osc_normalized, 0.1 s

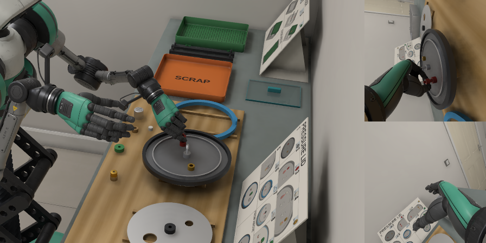R 500 -366 433, 86 42 -28, 48 -85 20, 96, tips 15 -12 123, 21 106 124, 4 106 125, -13 107 122, -28 104 102. L 582 61 101, 71 15 -69, -24 97 -3, 4, tips 15 -34 125, 16 -61 125, 7 -45 64, -10 -42 58, -22 -41 53. Base. Camera 781 -1453 1149, -11 83 -55, 98 17 6

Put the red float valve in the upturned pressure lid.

[0.000, 0.000, 0.000, 0.000, 0.000, 0.000, -1.00, 0.000, 0.000, 0.000, 0.000, 0.000, 0.000, 0.000, 0.000, 0.000, 0.000, 0.000, 0.000, 0.000, 0.000, 0.000, -0.002, 0.000, -0.015, 0.000, 0.000, 0.000, 1.00, 0.000, 0.000, 0.000, 0.000, 0.000, 0.000, 0.000, 0.000, 0.000, 0.000, 0.000, 0.000, 0.000, 0.000, 0.000, 0.000, 0.000, 0.000]
